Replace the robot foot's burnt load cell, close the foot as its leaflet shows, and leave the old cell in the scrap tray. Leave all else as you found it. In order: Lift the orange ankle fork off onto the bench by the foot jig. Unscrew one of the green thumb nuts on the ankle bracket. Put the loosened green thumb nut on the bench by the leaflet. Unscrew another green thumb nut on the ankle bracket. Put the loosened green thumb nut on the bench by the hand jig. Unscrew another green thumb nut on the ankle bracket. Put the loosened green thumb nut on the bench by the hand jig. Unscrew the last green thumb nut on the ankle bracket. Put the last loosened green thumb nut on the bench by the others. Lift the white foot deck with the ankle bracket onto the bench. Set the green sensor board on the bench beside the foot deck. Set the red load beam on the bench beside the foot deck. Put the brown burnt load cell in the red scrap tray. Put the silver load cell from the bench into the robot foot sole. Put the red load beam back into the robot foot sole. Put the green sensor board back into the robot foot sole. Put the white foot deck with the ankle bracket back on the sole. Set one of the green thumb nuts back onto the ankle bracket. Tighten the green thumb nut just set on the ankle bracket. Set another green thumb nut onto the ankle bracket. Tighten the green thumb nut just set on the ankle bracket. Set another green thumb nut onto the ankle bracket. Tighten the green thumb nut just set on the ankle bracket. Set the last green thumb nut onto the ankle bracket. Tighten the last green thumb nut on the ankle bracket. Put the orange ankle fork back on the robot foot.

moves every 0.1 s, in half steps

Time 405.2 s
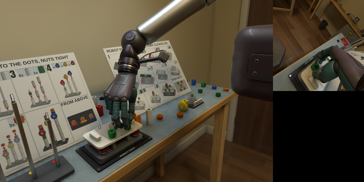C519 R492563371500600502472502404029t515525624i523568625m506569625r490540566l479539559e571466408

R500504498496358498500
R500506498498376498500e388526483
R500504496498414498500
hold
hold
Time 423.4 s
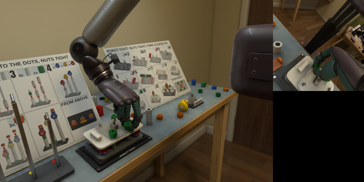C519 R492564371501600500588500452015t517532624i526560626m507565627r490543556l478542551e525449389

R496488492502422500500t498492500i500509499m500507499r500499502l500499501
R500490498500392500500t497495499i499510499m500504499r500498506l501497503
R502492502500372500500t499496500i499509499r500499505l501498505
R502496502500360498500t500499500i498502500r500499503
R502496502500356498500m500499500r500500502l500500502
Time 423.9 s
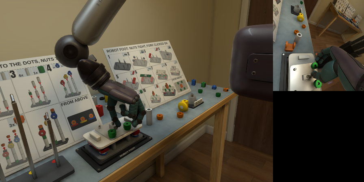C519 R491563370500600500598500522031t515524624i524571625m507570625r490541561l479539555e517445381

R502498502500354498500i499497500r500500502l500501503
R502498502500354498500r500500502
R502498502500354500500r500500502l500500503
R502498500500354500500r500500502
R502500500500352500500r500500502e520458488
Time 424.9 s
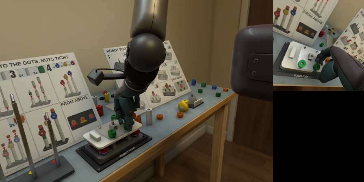C519 R491564371501600501454499589029t515525624i523569625m507569626r490541566l479539560e521431375

hold
hold
R502498500
Rt500505500i500495500m500494500
R502498502t500510500i500490500
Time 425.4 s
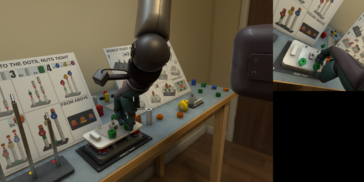C519 R491564370501600501450499587024t515527624i523566625m507566626r490541566l479539560e521431375

R502498504t500507500i500493500
Ri500495500m499494500
R504498504500504500500t500505498i500498499m499496498
R504498502500524502500t501518494i499493497m499492496r500500498l500500498e494506500
R504498502500548502500t503529488i498488495m499489494r500500497
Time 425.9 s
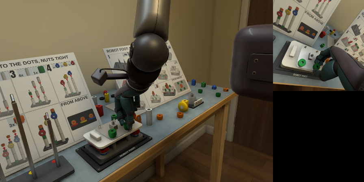C519 R491564371500600501456499590015t515531624i524561625m506562625r490541565l479539559e521431375

R502498500500566502500t502523492i498491497m500491496l501500497
R502498500500576500500t502521493i498491497r500500497
R504498500500578500500t503523491i498491497m500489495r500500497l501500497
R506498500500580500500t506525490i498490496m499487494
R506498500500580500500t507528488i498490496m499485493r500500497l500500498e486524504
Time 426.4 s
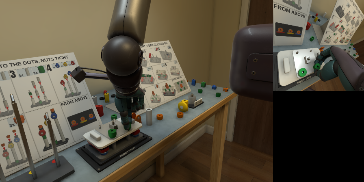C519 R491564371500600501507499600013t512532624i523559624m506563625r490540560l479539555e516434373

R506498498500578500500t508529488i498489496m499484493l500500498
R506498498500564500500r500501497l500500498
R506498498500548500500l500501498
R506498498500534500500
R506498498500528500500t510529488m498483492r499501498l500501499
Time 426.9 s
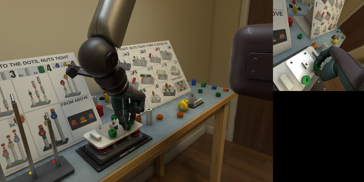C519 R491564371500600501543499590013t510533623i523557624m507563626r490541557l479540552e515437374

R506498498498528500500
R504498500500496500500t512528488r499501499l500501499
hold
hold
hold
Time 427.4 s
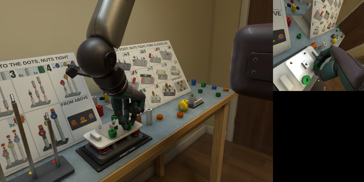C519 R491564371500600501544499590012t512534623i524558624m505563625r490542556l478541551e515438374

hold
Rt509521492i498492497m500487495r500501500
Rt503507498i499497499m500496498
Rt500499500i500501500m500501500r500499500
Rt500497500i500503500m500503500r500499500
Rt501496500i500505500m500505500
R502498500t503493500i500508500m500507500r500499504l500499501
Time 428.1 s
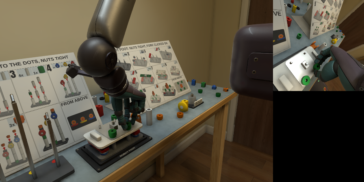C519 R491564371500600501544499590020t512529624i524562625m505567625r490542556l478541551e515438374

Ri500508501m501503500l501498505
Rt502497501i500505501r500499508l500499504
R502496500l500499503
R502484500t501501501l500500502
R504470502r500500502
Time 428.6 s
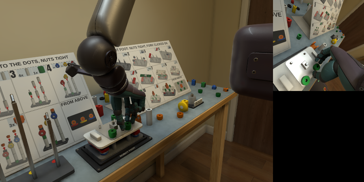C519 R491563371500600501543499590029t514525625i524569626m506569625r490540565l478540556e515437374

R516466510500492500500t501500500l501500502
R534468526500484500500r500500501
R561476553500474500500r500500501l500500502
R587480577500466500500
R611484595500462500500
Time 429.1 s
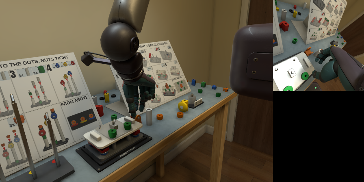C519 R500558380500600502530499595029t515525625i524569626m506569625r490540566l478540559e523429376

R623488605500460500500e604452539
R631492607498460500500e614460543
R633494609498462500500e622468543
R633496609500462500500l501499501e630476541
R633498609500462500500e638484538
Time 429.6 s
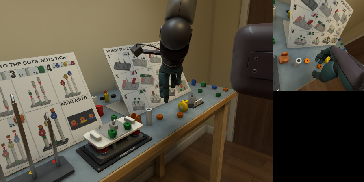C519 R526557403500600501503499600029t515525625i524569626m506569625r490540566l479539559e546421384

R633502609500462500500e648492534
R633504609500462500500
R633506609500462500500
R631506609500462500500
R633508609500462500500
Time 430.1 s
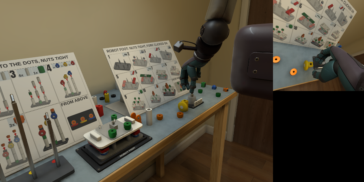C519 R552558425499600500476500597029t515525625i524569626m506569625r490540566l479539560e576420389

R633512609500460500500
R633516609502460500500
R633518609502460500500
R633522611502460500500
R631526611502460500500e721674430
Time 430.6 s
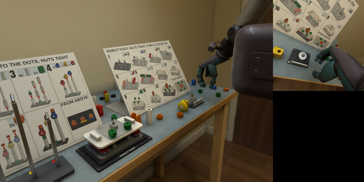C519 R577562447500600499450501586029t515525625i524569626m506569625r490540566l479539560e617434385

R627534607504462500500e681696430
R613540593504464500500e625696445
R581550565502472500500e570666467
R550554537502480500500e532620484
R524542514e512572494
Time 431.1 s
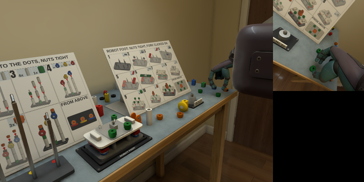C519 R596571462500600500433500574029t515525625i524569626m506569625r490540566l479539560e642469375

hold
R502508500500498500500
hold
hold
hold
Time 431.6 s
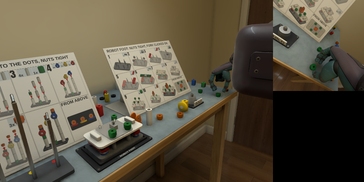C519 R597573462500600500432500573029t515525625i524569626m506569625r490540566l479539560e642473375

R496510498
R492522496
R492532496
R494532496
R498524498
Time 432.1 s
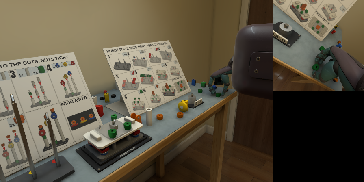C519 R596578462500600500432500573029t515525625i524569626m506569625r490540566l479539560e641476376

hold
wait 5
R498498498
hold
hold
R500498496t500506500i500494500m500495500
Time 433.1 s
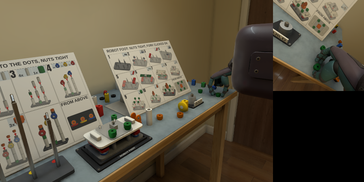C519 R595579462500600500432500573029t515525625i524568626m506568625r490540566l479539560e641477376

hold
Rt500506500i500494500m500495500
Rt500503499i499498499m500498499
Rt501514496i499493498m500493498r500500498l500501498
Rt503526490i498487496m500488495r500500497l501500497
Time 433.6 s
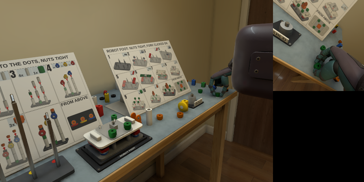C519 R596579462500600500432500573016t515532624i524562625m506563625r490540565l479539559e641477376

R500498498t504532486i498484494m499485493
R500496498i497484494m499485493r500500497l501500497
R500488498t502527488r500500497
R498478496502498500500t501524490i497487495l500500497
R490460492502484500500t501522491m501487494r500500497l500500498
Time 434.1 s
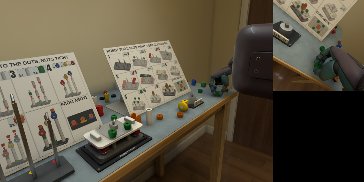C519 R596578462500600500431500573012t516535623i524561625m505562625r490540561l479539555e641476376

R476444482500466500500t500519493i498489497m501489496l500500498
R444432461500440500500t500517494i498491497m501491496r500501497l500501498
R413430439500420500500t500514495i498492497
R385438419500404500500t499512496i498493498m500493497r500501498l500501498e492498510
R369446407500396500500t499510497i498494498r500501498l500501499e482502522
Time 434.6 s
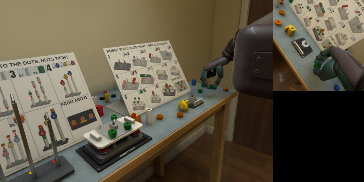C519 R581565452501600501406500533014t516533624i525561625m506563625r490541558l479540552e642474374

R361458400498394500500t499512496l500501499
R357466396498394500500t500514496i498493498m500492497r499501499l500501499
R355472396498396500500r499501499
R353476394498398500500t500515495i498492497m500491496r500502499e427504569
R353482394498398500500
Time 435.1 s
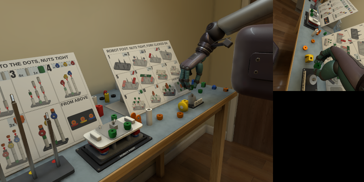C519 R552559432501600501407501462014t515533624i524561625m506563625r490543556l478542551e633473385

R355484394498400500500t500514496i498493498m500492497
R355488394498400500500
R355490394500400500500e367510577
R355492394500398500500
R355494394498398502500t500512496m500493497
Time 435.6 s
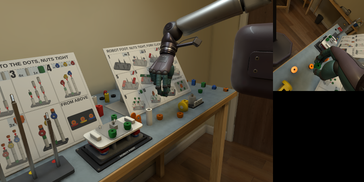C519 R523557412500600501455501411014t515533624i524561625m506563625r490543556l478542551e609475401

R355496394498398500500t500510497i499494498m500494498
R355498394498398500500t500509497i499495498
R355502394500394500500t500508497m500495498
R359506396500394500500i499496499
R371510405500396500500t500511497i499495499m500493498
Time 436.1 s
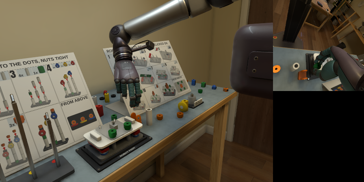C519 R493558392500600500526500403014t515532624i524561625m506563625r490543556l478542551e569476408

R391514417500404500500t500516495i498492498m500491496e314530462
R423520439500424500500t501519494i498491497m500490496e364530462
R454524463500446500500t501517495e410528469
R480518482t501515495i498493497m500492496
Rt500513496m500493497
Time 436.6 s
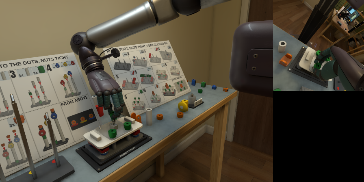C519 R480561383501600500565500424014t515533624i524560625m506562625r490543556l478542551e542480403

R500502498t500511496i498495498m500494497
R502500500500498502500
Rt500512496i499494498m500493497
Rt501516495i499492498m500491497
Rt501520493i498490497m500489496
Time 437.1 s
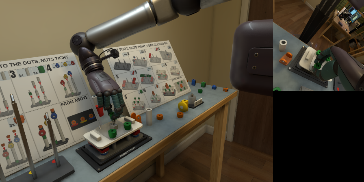C519 R480562383500600500566500425014t515533624i524561625m506562625r490543556l478542551e541480402

R502502500t501521492m500489495
R504506504t501519493
R506510506t501517494i498491497m500490496
R506512504t501516495m500491496
R504512502i498492497
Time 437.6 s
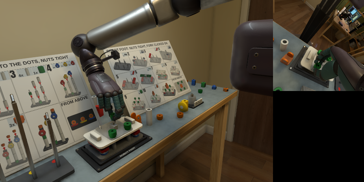C519 R480563383500600500566500425013t515533624i524560625m506562625r490543556l478542551e542481402

R504510500t500515495
R504510500500510498500m500492497
R506510500500532498500t501516495
R506510502502564500500t501518494m500491497e550516517
R508510500502598500500t502520493i499492497e588520525
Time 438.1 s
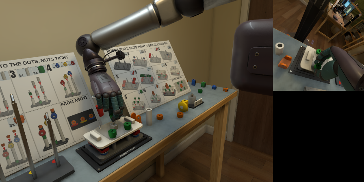C519 R481564383500600500549500413013t514533624i524560625m506562625r490543556l478542551e544482403

R508510500500624500500m500490496
R504502498500640502500
R504500498500646502500e644498522
R502500498500650502500t504518494i498493498
R502498498498644502500
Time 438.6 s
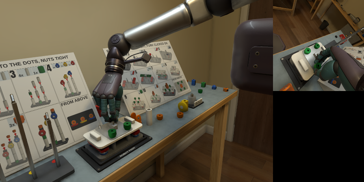C519 R481565383501600501457502410013t514533624i525560625m506562624r490543556l478542551e569482408

R500498498498636502500
R500500498500624502500e536394498
R500500498500604502500t502517494m500491496
R500500498500582504500
R500502496498568504500m500492497
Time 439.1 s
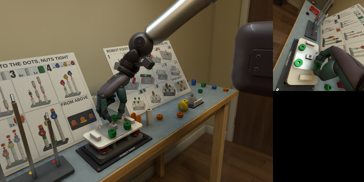C519 R481565383501600501407501464013t516532624i525560625m506561624r490543556l478542551e575462408

R502502494498560502500
R500500494498558502500e295324396
R500498498500566502500t502519494
R498498502502580502500t504520493i498494498m499491497
R498496506504590500500
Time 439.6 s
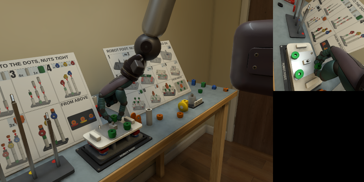C519 R480565382500600498400500510013t512532624i524558624m506562624r490543556l478542551e540431390

R498498506506600500500
R498498508506608498500
R498498508504612498500t505520494
R500498506504610500500
R502498506504606500500t503519494m500493498
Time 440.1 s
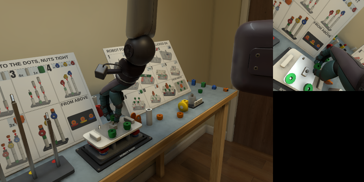C519 R480565383500600499432501574013t516531624i524559625m505560624r490543556l478542551e513426362

R502498504504600500500t502518494i499494498m501495498
R502498504504590500500t501516495i499495498m501496498e434516359
R500498504502582500500t500514496i499496499m501497499e449520377
R498498504502576502500t500513496m500497499e471516430
R498498506502578502500e494510498
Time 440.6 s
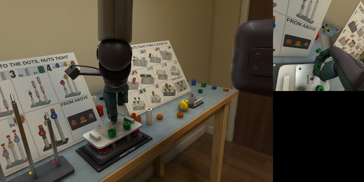C519 R480565383500600500486500599014t515531624i524559625m506561625r490543556l478542551e501428338

R500500506502598502500t500513496i499497499m500497499e511514572
R502500506500620500500t501512497i499498499
R506500504496638498500t502512497i499499499m500498499
R508502500496646498500t503513497m500497499
R510502500496648498500t503515496i499498500
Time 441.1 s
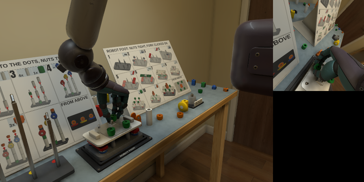C519 R479565384499600502565499576015t513530625i523559624m506561625r490543556l478542551e502433352

R508502500496648500500t504519494i499497499m500496498
R506502500496648500500t505520494i499496499m500494498e525570604
R504500500498644500500t505518495e549576629
R504500500498632500500t505517495m500493497e565576635
R504500498498612500500i499494498m500492497e567566617
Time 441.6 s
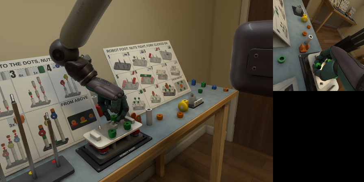C519 R480565384500600501599500489014t514532624i523560625m506562625r490543556l478542551e508446372

R504500498498576500500
Rt503515495i499494498m500493497
hold
hold
hold
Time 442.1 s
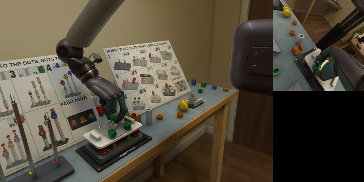C519 R480565383501600500594500465014t516532624i523560625m506562625r490543556l478542551e514451381

hold
R504498500500496500500t501507498i500497499m500497499e506504506
R504496500500490500500t500499500i500501500m500501500e508508510
R504492500500466500500t500498500i500502500m500502500e506500504
R502488500500440502500t500496500i500504500m500505500
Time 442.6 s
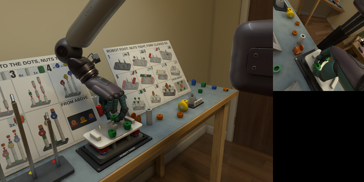C519 R480564383500600500597500474018t516530624i524562625m506564625r490543556l478542551e515452382

R502486500500404502500t499495500i500507500m500506500r500498502l500499502
R502490498500376500500t499495500r500499504l500499503
R502494498500356500500t499497500m500502500r500498507l501498506
R502496498502348498500l500500504
R502496500502344500500l500500502
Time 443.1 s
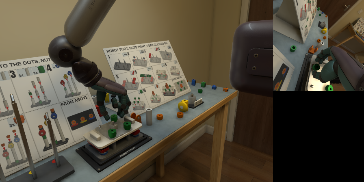C519 R480563384500600500581500559029t515525624i524569625m506569625r490541562l478540556e513443376

R502496500502344500500r500500502l500500502
R502496498500344500500r500500502
R502496496500344498500
R504498494500350498500r500500502l500500502
R506498492500356498500
